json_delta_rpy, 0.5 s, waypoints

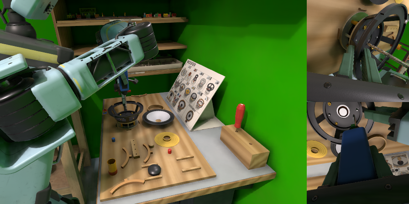R 438 112 240, 27 -8 -96, 31 95 1, 42. L 449 162 98, -27 -66 -70, -26 -65 71, 15. Base. Camera 72 -657 505, 52 75 -42, 81 -58 -3

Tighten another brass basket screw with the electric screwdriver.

{"right": {"position": {"x": 24.0, "y": -10.0, "z": -3.1}, "rotation": {"roll": -0.5, "pitch": -0.2, "yaw": -2.0}, "grip": 0.29}, "left": {"position": {"x": 0.0, "y": 0.2, "z": 0.3}, "rotation": {"roll": 0.4, "pitch": -0.1, "yaw": 0.0}, "grip": 0.00}, "base": {"forward": 0.0, "left": -0.1, "turn_left": 0.0}}
